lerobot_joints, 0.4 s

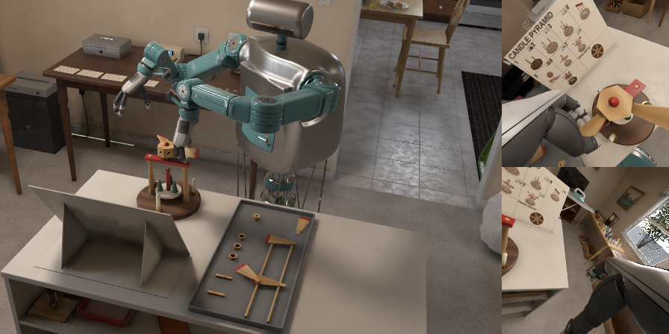R joints 42 44 -16 121 43 -102 33, 485 -295 230, 0 0 -100, 100 0 0, 96, tips 15 -12 123, 21 106 124, 4 106 125. L joints 103 21 -95 97 88 -92 115, 453 52 221, -35 -29 -89, -68 -57 46, 27, tips 16 -26 124, 21 -67 125, 5 -69 125. Torso joints 355. Base. Camera 1205 1465 1157, -50 -69 -53, -83 56 6
{"right_j1.pos": 41.5, "right_j2.pos": 44.0, "right_j3.pos": -16.1, "right_j4.pos": 121.4, "right_j5.pos": 42.6, "right_j6.pos": -101.5, "right_j7.pos": 32.8, "right_grip.pos": 100, "right_thumb_x.pos": 15.0, "right_thumb_y.pos": -11.9, "right_thumb_z.pos": 123.1, "right_index_x.pos": 21.2, "right_index_y.pos": 105.6, "right_index_z.pos": 124.3, "right_middle_x.pos": 4.0, "right_middle_y.pos": 106.2, "right_middle_z.pos": 125.3, "left_j1.pos": 103.0, "left_j2.pos": 21.2, "left_j3.pos": -94.5, "left_j4.pos": 97.0, "left_j5.pos": 88.1, "left_j6.pos": -91.6, "left_j7.pos": 115.3, "left_grip.pos": 29, "left_thumb_x.pos": 16.2, "left_thumb_y.pos": -25.7, "left_thumb_z.pos": 124.5, "left_index_x.pos": 20.5, "left_index_y.pos": -67.4, "left_index_z.pos": 124.6, "left_middle_x.pos": 4.7, "left_middle_y.pos": -68.9, "left_middle_z.pos": 125.1, "t1.pos": 354.8, "forward.pos": 0.0, "left.pos": 0.0, "turn_left.pos": 0.0}

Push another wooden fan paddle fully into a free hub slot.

{"right_j1.pos": 41.5, "right_j2.pos": 44.0, "right_j3.pos": -16.1, "right_j4.pos": 121.3, "right_j5.pos": 42.6, "right_j6.pos": -101.5, "right_j7.pos": 32.8, "right_grip.pos": 100, "right_thumb_x.pos": 15.0, "right_thumb_y.pos": -11.9, "right_thumb_z.pos": 123.1, "right_index_x.pos": 21.2, "right_index_y.pos": 105.6, "right_index_z.pos": 124.3, "right_middle_x.pos": 4.0, "right_middle_y.pos": 106.1, "right_middle_z.pos": 125.3, "left_j1.pos": 102.6, "left_j2.pos": 17.5, "left_j3.pos": -93.6, "left_j4.pos": 98.0, "left_j5.pos": 90.9, "left_j6.pos": -95.4, "left_j7.pos": 142.4, "left_grip.pos": 13, "left_thumb_x.pos": 17.1, "left_thumb_y.pos": -36.0, "left_thumb_z.pos": 122.3, "left_index_x.pos": 20.3, "left_index_y.pos": -61.8, "left_index_z.pos": 123.2, "left_middle_x.pos": 4.8, "left_middle_y.pos": -63.9, "left_middle_z.pos": 123.6, "t1.pos": 354.9, "forward.pos": 0.1, "left.pos": 0.0, "turn_left.pos": 0.0}
